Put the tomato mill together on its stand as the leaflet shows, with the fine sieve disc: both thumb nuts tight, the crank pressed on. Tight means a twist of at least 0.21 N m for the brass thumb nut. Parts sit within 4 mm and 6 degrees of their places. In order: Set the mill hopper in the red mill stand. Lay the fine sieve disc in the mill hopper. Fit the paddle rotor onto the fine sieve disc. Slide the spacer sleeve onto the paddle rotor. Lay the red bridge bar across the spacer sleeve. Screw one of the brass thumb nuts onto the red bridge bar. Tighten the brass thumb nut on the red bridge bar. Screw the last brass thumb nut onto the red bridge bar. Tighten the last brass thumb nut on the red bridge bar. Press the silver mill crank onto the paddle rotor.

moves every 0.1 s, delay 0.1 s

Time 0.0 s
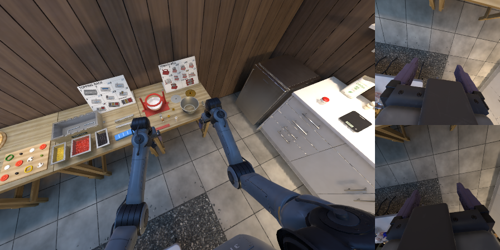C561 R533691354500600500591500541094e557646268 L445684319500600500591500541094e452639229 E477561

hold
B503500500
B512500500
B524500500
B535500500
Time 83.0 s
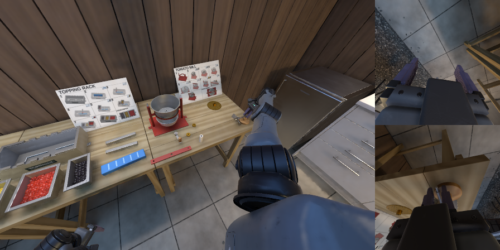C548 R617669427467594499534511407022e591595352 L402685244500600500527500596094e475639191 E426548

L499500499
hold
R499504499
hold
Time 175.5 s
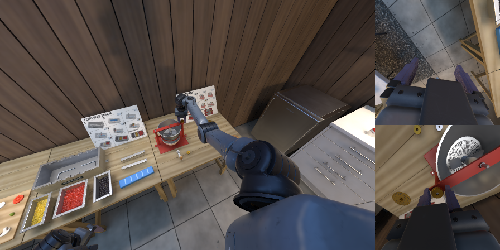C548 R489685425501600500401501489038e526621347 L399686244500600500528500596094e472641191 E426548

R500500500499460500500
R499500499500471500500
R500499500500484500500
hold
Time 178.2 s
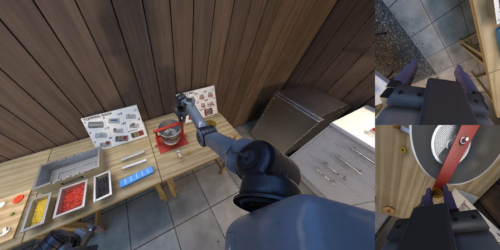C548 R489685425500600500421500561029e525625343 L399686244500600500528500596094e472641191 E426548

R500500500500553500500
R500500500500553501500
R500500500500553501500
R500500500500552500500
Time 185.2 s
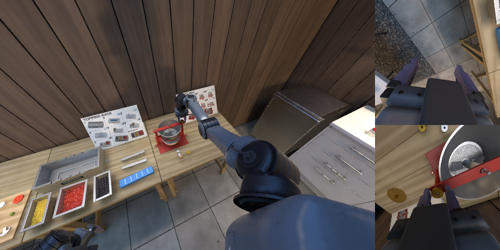C548 R489685425501600500403501477038e527617350 L399686244500600500528500596094e472641191 E426548

R500500500499472500500
R500500500499486500500
R500499500500496501500
R500500500
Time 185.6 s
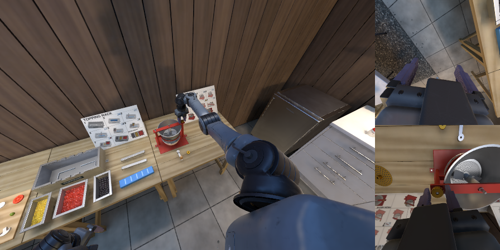C548 R489685425500600500417500444038e528612353 L399686244500600500528500596094e472641191 E426548

hold
hold
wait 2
R500500500500500499494
hold
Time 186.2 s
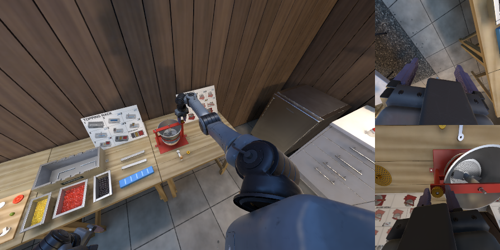C548 R489685425500600500417500444038e528612353 L399686244500600500528500596094e472641191 E426548

R500500500500500500500
hold
hold
R500500500500500500494
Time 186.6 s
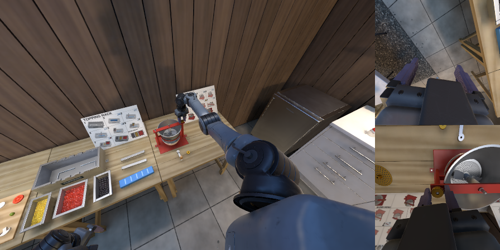C548 R489685425500600500417500444032e528612353 L399686244500600500528500596094e472641191 E426548

hold
R500500499500500500494
hold
R500500499500500500494
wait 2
R500500499500511500500
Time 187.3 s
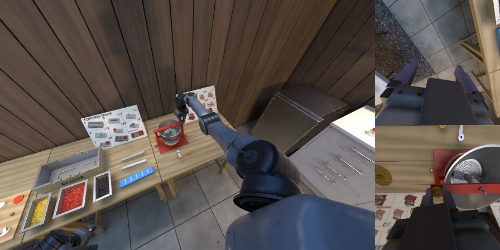C548 R490685425500600500417500444027e528612353 L399686244500600500528500596094e472641191 E426548

R500500499500524500500e499510494
R500500499500536500500
R500500499500546500500
R500500499500551500500
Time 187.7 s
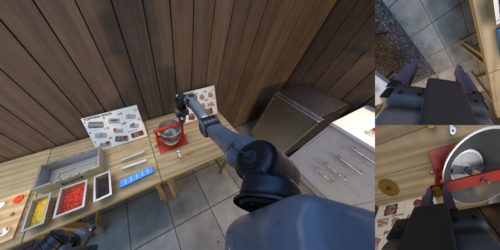C548 R490685425500600500403500474027e528616351 L399686244500600500528500596094e472641191 E426548

R500500499500552500500e495517486
R500500499500551500500
R500500499500552500500
R500500500500552500500
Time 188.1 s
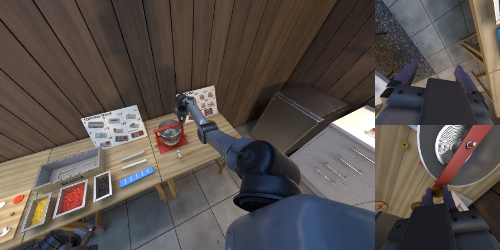C548 R490685425500600500413500550027e526622346 L399686244500600500528500596094e472641191 E426548

R500500500500552500500
R500500500500552500500
R500500500500552500500
R499500500500552500500
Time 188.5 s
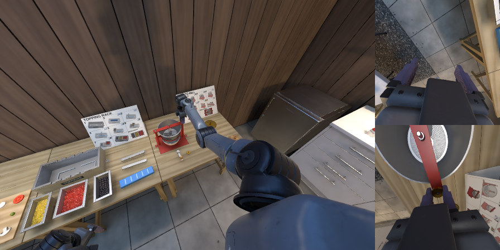C548 R490685425500600500475500597027e524626342 L399686244500600500528500596094e472641191 E426548

R499500500500551500500
R499500500500551500500
R500500500500552500500
R500500500500552500500
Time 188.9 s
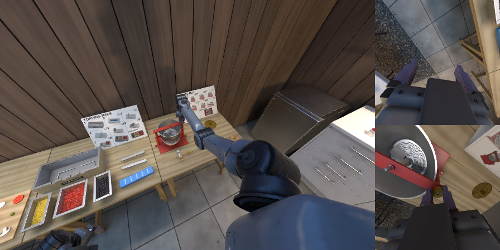C548 R489685425500600500551500586027e522626341 L399686244500600500528500596094e472641191 E426548

R500500500500552500500
R500500500500552500500
R500500500500552500500e488488505
R500499500500551500500
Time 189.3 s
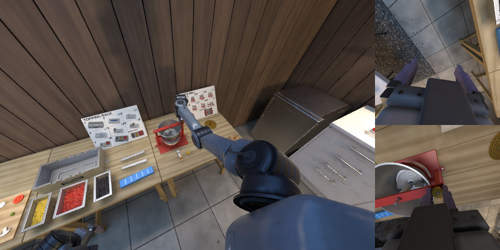C548 R489685425500600500597500524027e519624342 L399686244500600500528500596094e472641191 E426548

R500499500500551500500
R500499500500552500500
R500499500500551500500
R500499500500551500500
